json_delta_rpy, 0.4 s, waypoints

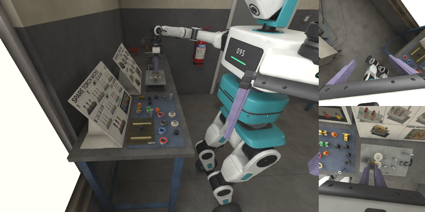R 424 -451 146, 0 1 -100, -12 -99 -1, 15. L 306 378 323, 0 0 -100, 76 -65 0, 128. Base. Camera 532 523 542, -11 -80 -59, -99 13 1

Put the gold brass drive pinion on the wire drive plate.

{"right": {"position": {"x": -14.8, "y": -55.5, "z": -1.4}, "rotation": {"roll": -0.4, "pitch": -0.1, "yaw": -3.9}, "grip": 0.08}, "left": {"position": {"x": 0.0, "y": 0.1, "z": -0.1}, "rotation": {"roll": 0.0, "pitch": 0.1, "yaw": -0.5}}}
